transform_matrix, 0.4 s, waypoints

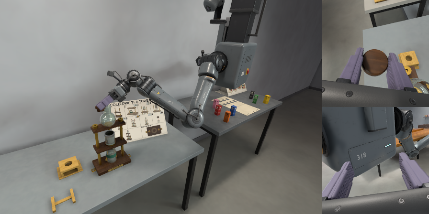R 227 -135 529, -71 70 10, 70 71 4, 81. L 288 810 424, 18 84 -52, 85 -40 -35, 42. Base. Camera -353 1162 757, 57 -70 -42, -76 -65 5
right matrix: 0.046 0.701 -0.712 0.227 -0.097 0.712 0.695 -0.135 0.994 0.037 0.101 0.529; gripper: 0.081
left matrix: 0.498 0.849 0.180 0.288 0.377 -0.398 0.836 0.810 0.781 -0.348 -0.518 0.424; gripper: 0.042
base: 0.000 0.000 0.000

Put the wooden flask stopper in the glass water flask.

right matrix: 0.045 0.701 -0.712 0.227 -0.096 0.712 0.696 -0.136 0.994 0.037 0.100 0.529
left matrix: 0.273 0.903 0.332 0.338 0.544 -0.430 0.721 0.750 0.793 -0.016 -0.608 0.428; gripper: 0.033
